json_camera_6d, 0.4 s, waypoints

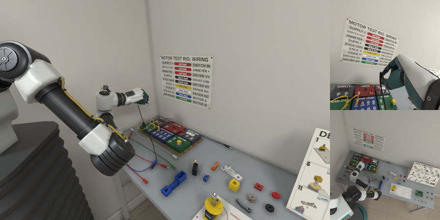R -105 -49 846, 46 37 80, 73 -68 -11, 1, tips 15 33 124, 16 55 125, 7 44 66, -10 42 59, -21 41 53. Base. Camera 580, -7 -91 -41
{"arm": {"position": [-0.105, -0.049, 0.846], "rotation": [-0.502, -0.637, 0.585, 0.730, -0.675, -0.108], "gripper": 0.001, "thumb": [0.015, 0.033, 0.124], "index": [0.016, 0.055, 0.125], "middle": [0.007, 0.044, 0.066], "ring": [-0.010, 0.042, 0.059], "little": [-0.021, 0.041, 0.053]}, "base": [0.000, 0.000, 0.000]}

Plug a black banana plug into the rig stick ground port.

{"arm": {"position": [-0.136, -0.061, 0.903], "rotation": [-0.375, -0.748, 0.548, 0.899, -0.437, 0.019], "gripper": 0.000, "thumb": [0.016, 0.042, 0.122], "index": [0.017, 0.049, 0.123], "middle": [0.007, 0.044, 0.066], "ring": [-0.010, 0.042, 0.059], "little": [-0.021, 0.041, 0.052]}, "base": [0.000, 0.000, 0.000]}
